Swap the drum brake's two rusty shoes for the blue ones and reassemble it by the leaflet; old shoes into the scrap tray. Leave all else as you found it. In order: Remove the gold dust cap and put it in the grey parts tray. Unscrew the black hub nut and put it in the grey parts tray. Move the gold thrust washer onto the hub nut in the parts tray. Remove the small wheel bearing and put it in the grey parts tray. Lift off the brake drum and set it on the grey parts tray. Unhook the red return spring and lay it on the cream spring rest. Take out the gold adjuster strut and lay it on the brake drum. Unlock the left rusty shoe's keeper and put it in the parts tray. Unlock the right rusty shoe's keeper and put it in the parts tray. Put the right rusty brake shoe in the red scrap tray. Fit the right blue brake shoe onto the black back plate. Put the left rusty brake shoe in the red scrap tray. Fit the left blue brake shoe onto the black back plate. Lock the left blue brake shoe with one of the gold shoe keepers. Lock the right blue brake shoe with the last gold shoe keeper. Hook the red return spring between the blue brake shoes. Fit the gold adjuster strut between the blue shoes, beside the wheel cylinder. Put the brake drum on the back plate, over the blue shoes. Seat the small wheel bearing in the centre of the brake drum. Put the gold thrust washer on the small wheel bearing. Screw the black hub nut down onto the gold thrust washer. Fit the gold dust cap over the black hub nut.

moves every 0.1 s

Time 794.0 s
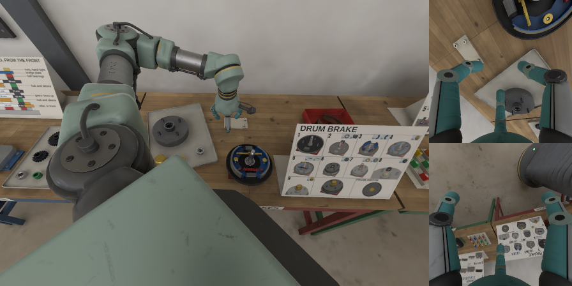C554 R628554214500600500433500575142t500418647i571541647m429541647e599500149 L508624369506599513500513401068t500542647i536479647m464479647e436551362 E548554

L452503512497500501500
L453503514497500502500
L454503514497501502500
L454503514497501502500
L453503514497500501500
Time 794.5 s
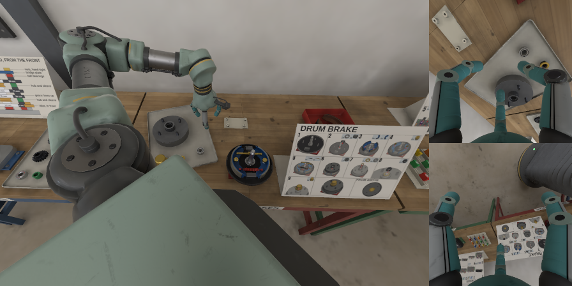C554 R628554214500600500433500575142t500418647i571541647m429541647e599500149 L490626375504600509499509400068t500542647i536479647m464479647e419551355 E548554

L453503513497500501500
L453502513498500501500
L453502513498500502500
L453502514497500502500
L454503514497500502500
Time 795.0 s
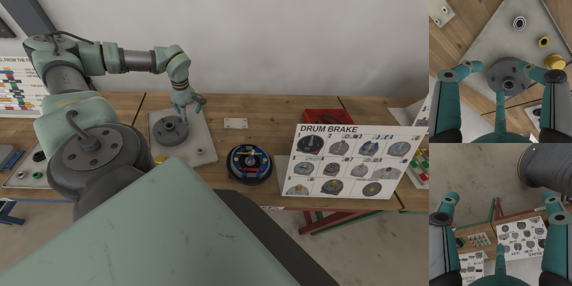C554 R628554214500600500433500575142t500418647i571541647m429541647e600500149 L468628382502600504498504400068t500542647i536479647m464479647e407550346 E548554

L455505514497500501500
L457511513498500501500
L459517512498500501500
L464526510
L470533508
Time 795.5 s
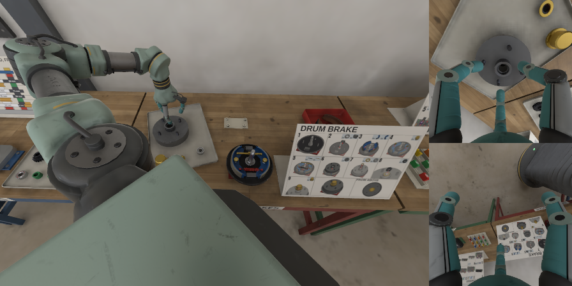C554 R629554214500600500433500575142t500418647i571541647m429541647e600500149 L450633388501600500498500400068t500542647i536479647m463479647e402550342 E548554

L479533505
L488528502
L495517500
L499508499
hold
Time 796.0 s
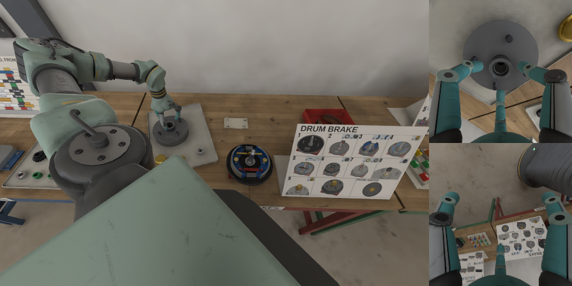C554 R629554214500600500433500575142t500418647i571541647m429541647e600500149 L443645390501600500498500400068t500542647i536479647m463479647e403551343 E548554

hold
hold
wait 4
L501498498
hold
hold
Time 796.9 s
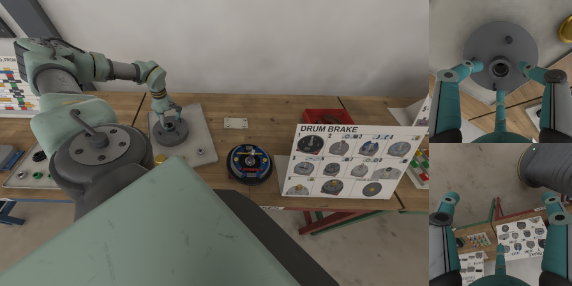C554 R629554214500600500433500575142t500418647i571541647m429541647e600500149 L444645389501600500498500400068t500542647i536479647m463479647e403551343 E548554

hold
L500499499
L500501499
L500504499
L499505499
L500505499
L500505498
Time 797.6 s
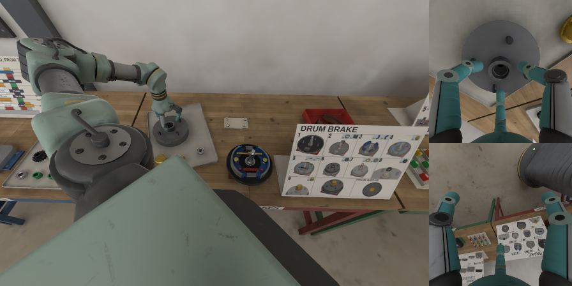C554 R629554214500600500433500575142t500418647i571541647m429541647e600500149 L444647389501600500498500400068t500542647i536479647m463479647e404551344 E548554

L500505498
L500506499
L500506499
L500506499
L499506499
